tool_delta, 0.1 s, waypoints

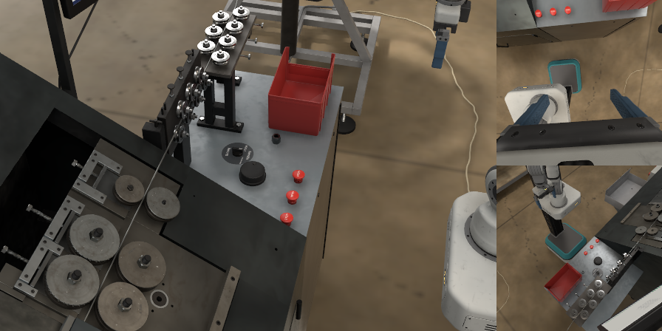R 419 935 1336, 0 100 0, 24 0 97, 110. Camera 1389, 0 70 72, 100 0 0

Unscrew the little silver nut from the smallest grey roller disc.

hold
